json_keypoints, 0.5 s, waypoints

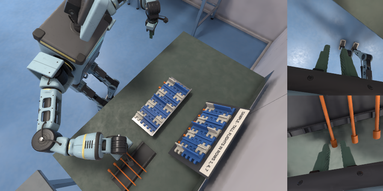R 518 -450 32, 0 0 -100, -34 -94 0, 24. L 394 330 131, 0 -1 -100, 0 -100 1, 24. Base. Camera 661 -504 962, -16 40 -90, 93 36 -1
{"right": {"points": [517.9, -449.9, 151.6, 525.1, -429.2, 31.5, 510.0, -470.4, 31.6]}, "left": {"points": [393.9, 330.4, 251.4, 393.9, 307.9, 131.5, 393.9, 351.7, 131.3]}, "base": [0.0, 0.0, 0.000]}

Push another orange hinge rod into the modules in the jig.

{"right": {"points": [517.3, -449.4, 151.6, 520.9, -440.4, 31.5, 514.1, -459.2, 31.6]}, "left": {"points": [393.9, 330.5, 251.0, 393.6, 307.8, 131.1, 394.1, 351.7, 130.9]}, "base": [0.6, -0.3, 0.000]}
